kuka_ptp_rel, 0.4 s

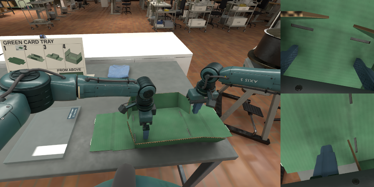R joints 91 55 -107 95 -90 74 -141, 477 -306 36, 0 0 -100, -1 100 0, 0. L joints 86 2 -104 80 89 -75 -12, 439 -56 15, 0 0 -100, 100 1 0, 110. Torso joints 371. Base. Head -6 41. Camera 112 -8 487, 75 -7 -66, -10 -100 0

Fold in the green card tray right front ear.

R: PTP_REL {A1 0.43, A2 11.97, A3 -0.57, A4 9.83, A5 -2.89, A6 0.38, A7 -1.74}
R: GRIP(0.4)
